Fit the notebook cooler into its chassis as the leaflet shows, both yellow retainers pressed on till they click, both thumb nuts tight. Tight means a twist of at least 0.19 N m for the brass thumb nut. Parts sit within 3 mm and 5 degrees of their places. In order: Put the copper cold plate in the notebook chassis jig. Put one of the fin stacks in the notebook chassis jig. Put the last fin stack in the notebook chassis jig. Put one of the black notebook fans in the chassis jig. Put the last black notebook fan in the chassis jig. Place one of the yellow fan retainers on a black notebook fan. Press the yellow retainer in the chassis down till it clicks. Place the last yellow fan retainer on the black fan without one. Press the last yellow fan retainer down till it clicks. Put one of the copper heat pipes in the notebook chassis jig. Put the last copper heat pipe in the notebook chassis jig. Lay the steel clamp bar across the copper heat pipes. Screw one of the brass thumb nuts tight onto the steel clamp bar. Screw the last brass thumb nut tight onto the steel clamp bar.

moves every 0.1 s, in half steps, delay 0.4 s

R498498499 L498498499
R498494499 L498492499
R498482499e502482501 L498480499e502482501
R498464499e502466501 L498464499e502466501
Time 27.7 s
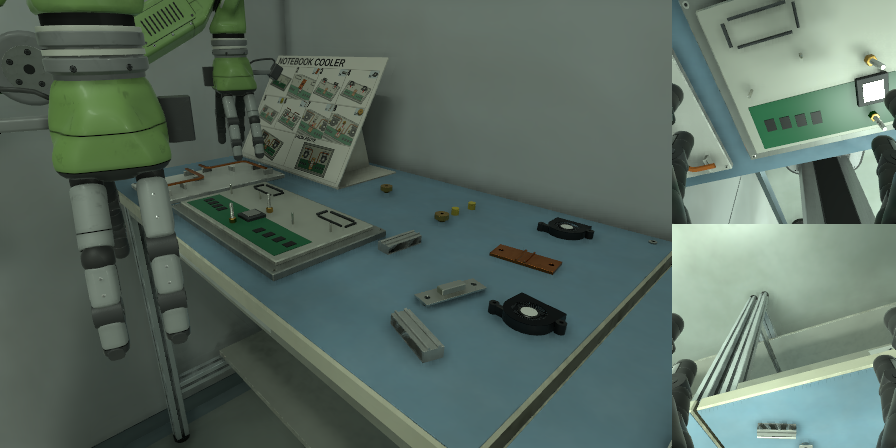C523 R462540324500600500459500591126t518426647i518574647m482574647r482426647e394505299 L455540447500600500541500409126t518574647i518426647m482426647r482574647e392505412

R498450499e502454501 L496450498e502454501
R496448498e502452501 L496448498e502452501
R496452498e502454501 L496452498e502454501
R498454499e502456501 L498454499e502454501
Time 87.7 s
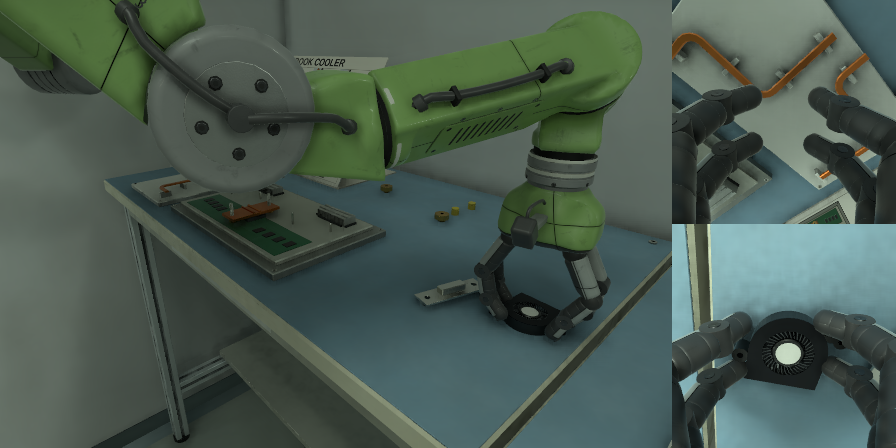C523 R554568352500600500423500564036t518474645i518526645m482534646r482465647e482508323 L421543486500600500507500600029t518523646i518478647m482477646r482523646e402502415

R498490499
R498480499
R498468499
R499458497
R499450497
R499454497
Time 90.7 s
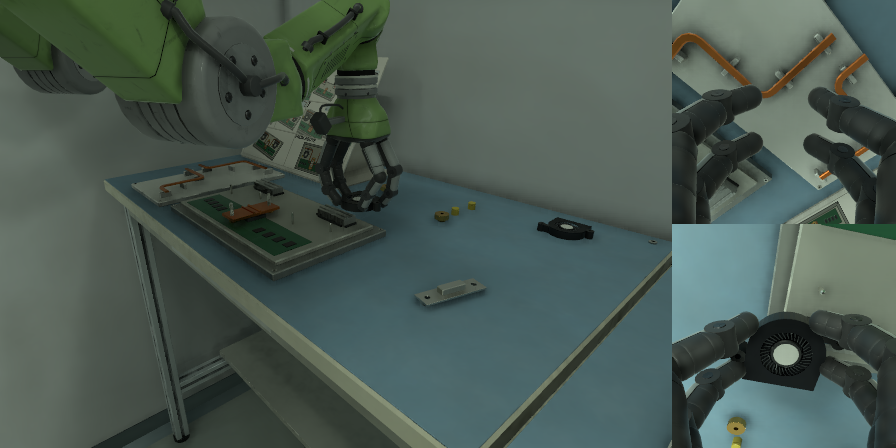C523 R507553407501600498421502561032t518477644i518524645m482533646r482464647e473505340 L421543486500600500507500600029t518523646i518478647m482477646r482523646e402502415

R410496568
R410496566502498501500
R410496566
R416498564502498501500
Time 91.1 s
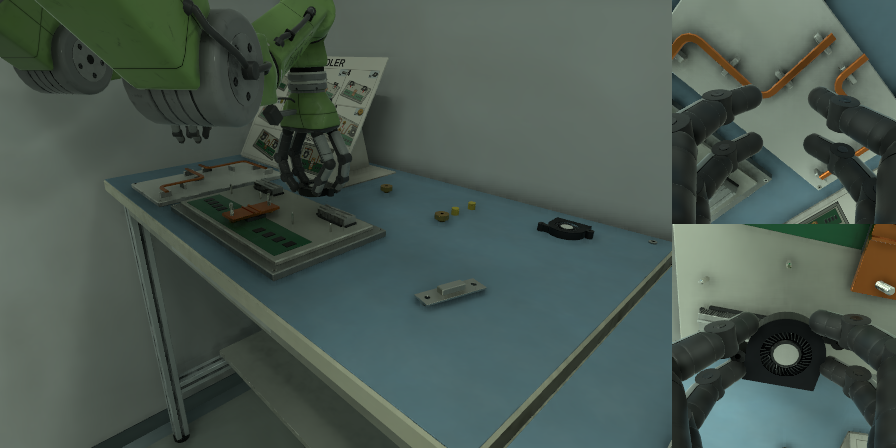C523 R487552425502600498420502560032t518477644i518524645m482533646r482464647e469503351 L421543486500600500507500600029t518523646i518478647m482477646r482523646e402502415

R423502556
R437508545
R453512532
R476516516
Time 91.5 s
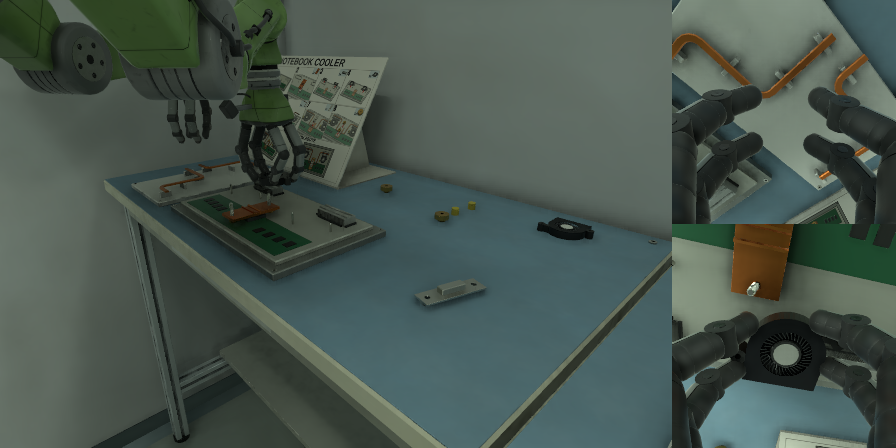C523 R468552440502600498419503559032t518477644i518524645m482533646r482464647e463499363 L421543486500600500507500600029t518523646i518478647m482477646r482523646e402502414

R494516504
R501510498
hold
hold
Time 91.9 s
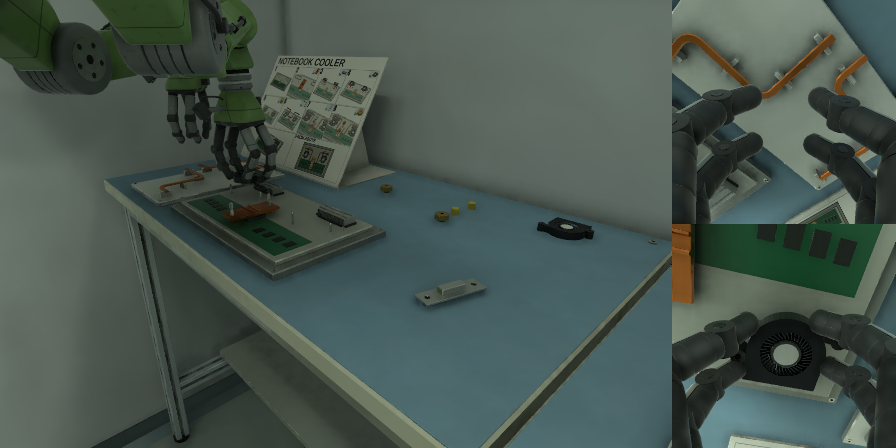C523 R455555449502600498419503558032t518477644i518524645m482533646r482464647e458494372 L421543486500600500507500600029t518523646i518478647m482477646r482523646e402502414

hold
R500502496503498499500i500494498
R501508494
R499516493503500499500
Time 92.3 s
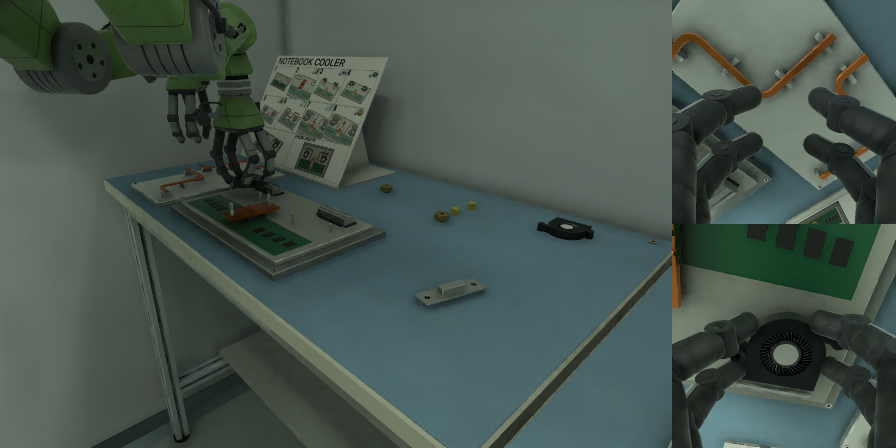C523 R455557450502600499419502558032t518477644i518524645m482533646r482464647e457494373 L421543486500600500507500600029t518523646i518478647m482477646r482523646e402502414

R500520496
R499518497
R501516498
R501510498
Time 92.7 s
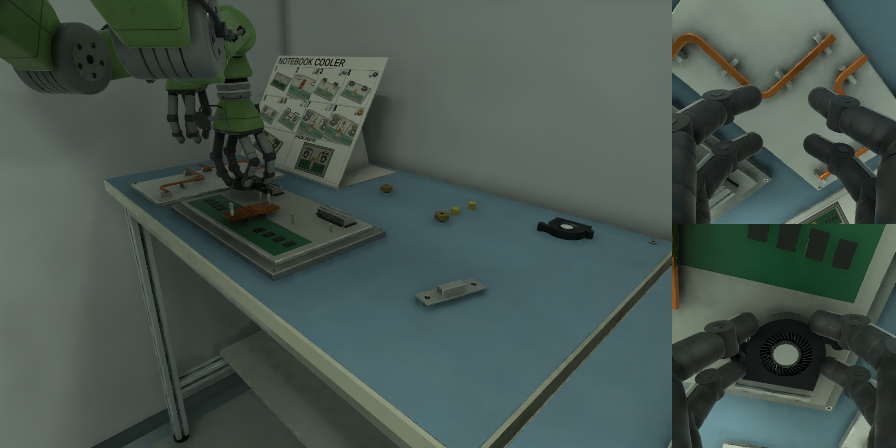C523 R455558449502600500418502558031t518477644i518524645m482533646r482464647e457495372 L421543486500600500507500600029t518523646i518478647m482477646r482523646e402502414

R500506496
hold
hold
hold
